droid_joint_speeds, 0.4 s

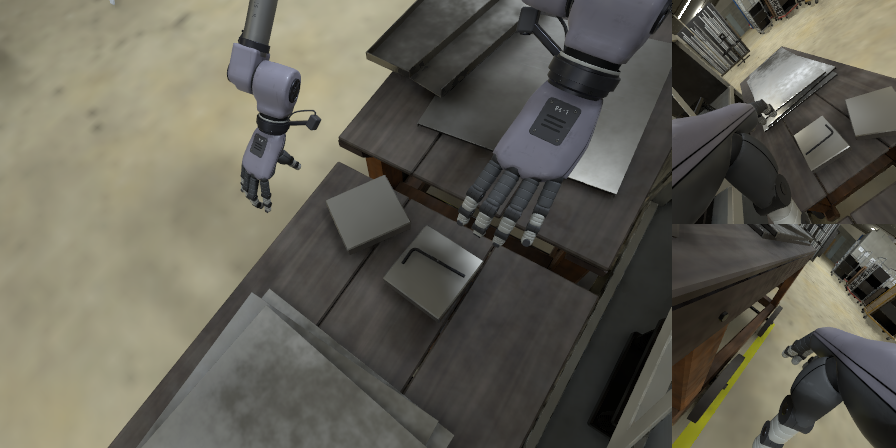R joints 42 -4 8 164 13 -164, 597 -107 647, 0 0 -100, 100 0 0, 96, tips 15 -12 123, 26 105 124, 5 106 125, -16 106 122, -40 102 103. L joints 9 14 108 15 -80 0, 519 328 905, 0 0 -100, -100 8 0, 96, tips 15 37 107, 29 -131 105, 5 -133 106, -19 -132 102, -45 -124 83. Torso joints 489. Base. Camera 829 388 1390, -26 -40 -88, -59 79 -18

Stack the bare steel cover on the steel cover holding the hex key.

[0.00, 0.00, 0.01, 0.00, 0.00, 0.00, 0.00, 0.000, 0.000, 0.000, 0.000, 0.000, 0.000, 0.000, 0.000, 0.000, 0.000, 0.000, 0.000, 0.000, 0.000, 0.000, 0.12, -0.40, -0.35, -0.14, 0.17, -0.48, 0.00, 0.000, -0.011, 0.007, -0.001, 0.007, 0.005, 0.000, 0.007, 0.001, 0.000, 0.005, 0.005, 0.001, 0.003, 0.005, 0.000, 0.000, 0.000, 0.000]
